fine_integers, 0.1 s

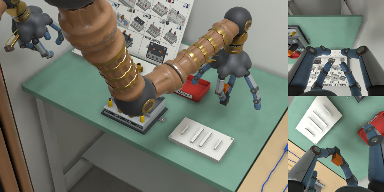R 674 -254 130, -1 0 -100, 99 15 -1, 17, tips 0 -19 178, 116 0 177, 0 18 179, -116 0 176. L 380 303 221, 46 7 -88, -72 61 -33, 50, tips 0 35 179, 35 0 179, 0 -35 179, -34 0 179. Base. Camera -348 -800 1102, 56 50 -66, 67 -74 0
67447,-25429,13043,-20494,-23734,99,1707,0,-1895,17800,11629,-9,17716,1,1772,17853,-11581,-10,17642,38025,30339,22101,-11938,23923,-2100,4980,0,3479,17918,3503,0,17893,0,-3461,17887,-3411,1,17871,0,0,0

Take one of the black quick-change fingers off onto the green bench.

69780,-28903,11965,-20571,-23793,77,241,0,485,16304,11592,-9,17733,1,-1593,15421,-11591,-10,17634,38035,30329,22100,-11938,23922,-2095,4911,0,3450,17833,3486,0,17849,0,-3442,17844,-3443,1,17844,18,-1,0
